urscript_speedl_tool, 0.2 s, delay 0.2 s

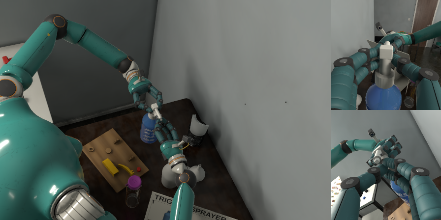R 126 1265 820, -38 -5 92, 75 57 33, 0, tips 0 -5 144, 12 4 146, -12 4 146. L 101 1256 874, 47 -4 -88, -88 0 -48, 13, tips 0 15 145, 12 -15 147, -12 -14 146. Base. Camera 2300, 9 82 57, 99 -11 0

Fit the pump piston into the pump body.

speedl(in_tool([0.001, 0.002, 0.008, 0.00, 0.00, 0.00]), a=5) # right
rq_move(255) # right
set_thumb([0.000, 0.000, 0.000]) # right
set_index([0.000, 0.000, 0.000]) # right
set_middle([0.000, 0.000, 0.000]) # right
speedl(in_tool([0.000, 0.000, 0.000, 0.00, 0.00, 0.00]), a=5) # left
rq_move(255) # left
set_thumb([0.000, 0.000, 0.000]) # left
set_index([0.000, 0.000, 0.000]) # left
set_middle([0.000, 0.000, 0.000]) # left
set_base([0.000, 0.000, 0.00])
